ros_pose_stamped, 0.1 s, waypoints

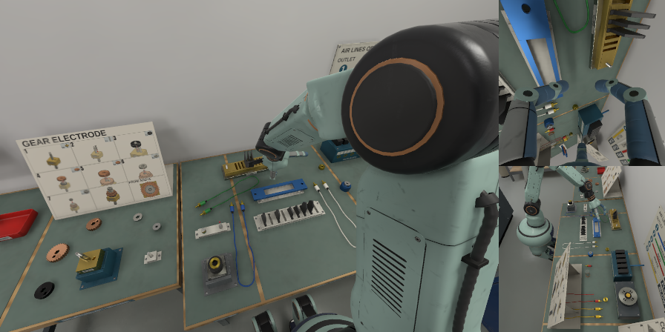R 498 -75 129, 41 -32 -86, 70 -49 52, 102, tips 0 -31 147, 28 16 146, -98 57 127. Base. Camera 51 185 650, 66 -22 -72, -32 -95 0
pose: {position: {x: 0.4978, y: -0.0753, z: 0.1288}, orientation: {x: 0.855, y: 0.444, z: 0.111, w: 0.245}}
gripper: {position: 0.1016}
thumb: {thumb_x: 0.0000, thumb_y: -0.0314, thumb_z: 0.1465}
index: {index_x: 0.0279, index_y: 0.0155, index_z: 0.1464}
middle: {middle_x: -0.0979, middle_y: 0.0565, middle_z: 0.1266}
base: {forward: 0.0000, left: 0.0000, turn_left: 0.000}

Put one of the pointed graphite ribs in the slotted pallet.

pose: {position: {x: 0.4407, y: -0.1069, z: 0.1279}, orientation: {x: 0.860, y: 0.453, z: 0.081, w: 0.222}}
gripper: {position: 0.1024}
thumb: {thumb_x: 0.0000, thumb_y: -0.0313, thumb_z: 0.1465}
index: {index_x: 0.0274, index_y: 0.0153, index_z: 0.1467}
base: {forward: 0.0000, left: -0.0002, turn_left: 0.000}
